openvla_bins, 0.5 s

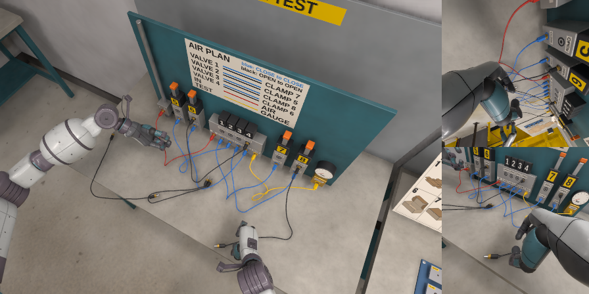R 58 347 1039, -26 35 90, 32 -85 42, 8, tips 24 38 133, 26 79 135, 9 54 93. L -203 -21 1121, 95 27 -13, 1 -45 -89, 8, tips 24 -38 133, 26 -79 135, 9 -54 93. Base. Camera 1949, -3 -47 -88

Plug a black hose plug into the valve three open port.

107 141 144 126 108 90 19 128 128 128 128 128 128 128 128 128 110 119 132 127 129 127 18 128 128 128 128 128 128 128 128 128 128 128 128
